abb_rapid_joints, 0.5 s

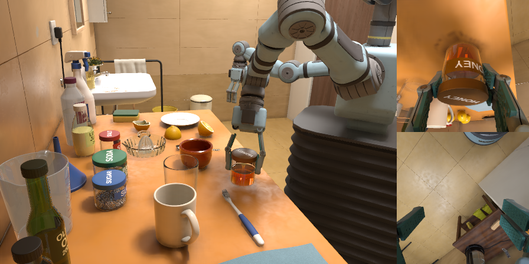R joints 70 0 45 0 -115 0, 553 -212 24, 0 0 -100, 0 100 0, 120. L joints -24 129 136 87 -74 164, 238 433 50, -14 49 -86, -96 -29 0, 61. Torso joints 288. Camera -33 1104 419, 48 -80 -37, -85 -52 2
T_ROB_R: MoveAbsJ [69.5,0.0,45.3,0.0,-114.9,-0.1], vmax, fine, tool0;
T_ROB_R: g_MoveTo 120.0;
T_ROB_L: MoveAbsJ [-24.4,129.2,136.1,86.8,-74.5,164.2], vmax, fine, tool0;
T_ROB_L: g_MoveTo 61.4;
Set_torso [287.6];

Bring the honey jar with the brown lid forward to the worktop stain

T_ROB_L: MoveAbsJ [-24.5,129.2,136.0,86.8,-74.4,164.1], vmax, fine, tool0;
T_ROB_L: g_MoveTo 82.7;
